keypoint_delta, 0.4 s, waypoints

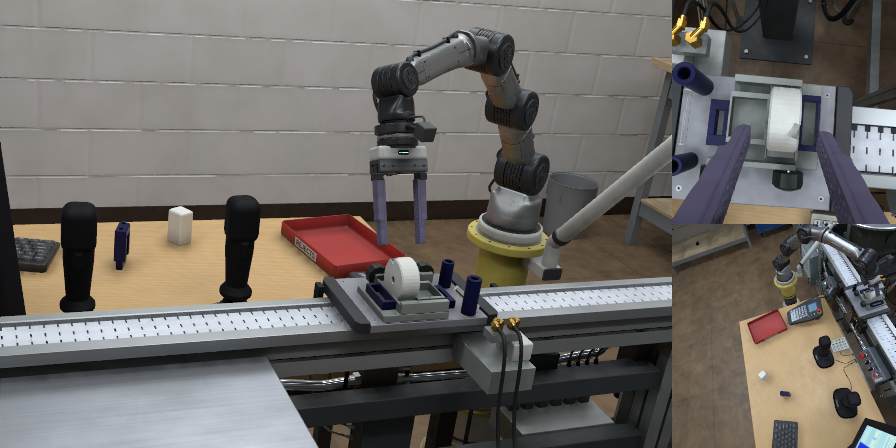R 165 530 1328, 15 91 -39, -94 0 -35, 53. Camera 842, 4 37 93, 99 -12 0

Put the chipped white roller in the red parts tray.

R510557479495499496504498499
